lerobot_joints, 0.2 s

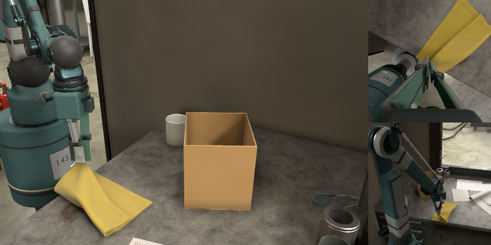R joints 22 0 143 -1 90 -52, 422 -167 96, 0 -2 -100, 49 -87 1, 2. Torso joints 96. Camera 1117 -763 622, -45 78 -44, 87 50 0
{"j1.pos": 22.4, "j2.pos": -0.3, "j3.pos": 143.1, "j4.pos": -1.0, "j5.pos": 89.7, "j6.pos": -52.0, "grip.pos": 1, "t1.pos": 96.2}

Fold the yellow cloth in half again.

{"j1.pos": 22.5, "j2.pos": -0.1, "j3.pos": 143.5, "j4.pos": -0.1, "j5.pos": 90.1, "j6.pos": -54.2, "grip.pos": 1, "t1.pos": 96.2}
